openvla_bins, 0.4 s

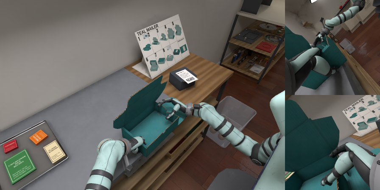R 96 68 882, -92 37 -14, -38 -70 61, 61, tips 5 -10 102, 17 60 105, 7 67 106. L -10 236 786, 16 59 79, -65 66 -37, 7, tips 12 -30 104, 17 -48 104, 4 -49 104. Base. Camera 1575, 0 -73 -68

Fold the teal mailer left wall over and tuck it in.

128 128 128 128 128 128 189 128 128 128 128 128 128 128 128 128 130 126 127 105 114 142 0 127 133 129 129 126 128 128 127 129 128 128 128
